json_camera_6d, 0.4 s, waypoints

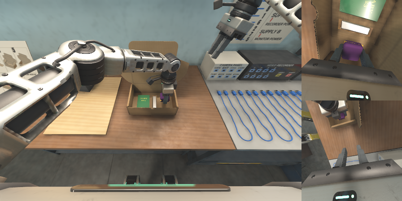R 260 -197 427, -26 65 72, 1 -74 67, 30. L 77 -16 567, 0 62 78, 1 -78 62, 50. Base. Head 0 52. Camera 494, 0 -62 -79
{"right": {"position": [0.260, -0.197, 0.427], "rotation": [-0.966, -0.183, -0.182, 0.014, -0.740, 0.672], "gripper": 0.030}, "left": {"position": [0.077, -0.016, 0.567], "rotation": [-1.000, -0.009, 0.005, 0.010, -0.781, 0.624], "gripper": 0.050}, "base": [0.000, 0.000, 0.000], "head": [-0.002, 0.906]}

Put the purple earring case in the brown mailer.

{"right": {"position": [0.260, -0.196, 0.427], "rotation": [-0.966, -0.185, -0.181, 0.016, -0.741, 0.671], "gripper": 0.030}, "left": {"position": [0.077, 0.009, 0.597], "rotation": [-1.000, -0.010, 0.007, 0.013, -0.784, 0.621], "gripper": 0.046}, "base": [0.000, 0.000, 0.000], "head": [-0.003, 0.906]}
